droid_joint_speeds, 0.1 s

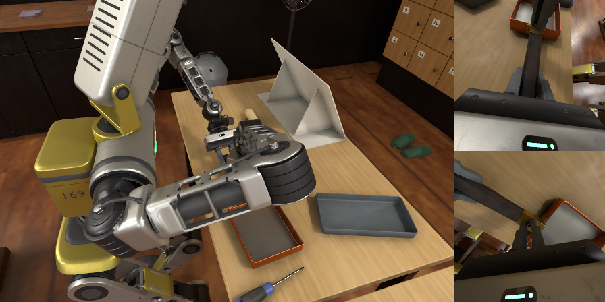R joints 114 8 -116 108 -72 63 33, 345 12 65, 0 1 -100, 84 -55 0, 10. L joints -63 111 26 130 -22 13 -97, 320 133 35, 16 -80 -57, -98 -20 0, 29. Torso joints 295. Base. Camera 177 -550 732, 14 73 -67, 98 -18 1

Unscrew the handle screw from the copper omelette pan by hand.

[-0.05, 0.06, 0.05, 0.03, -0.06, 0.05, -0.51, 0.93, 0.00, 0.00, 0.00, 0.00, 0.00, 0.00, 0.00, 1.00, 0.000, 0.000, 0.000, 0.00]
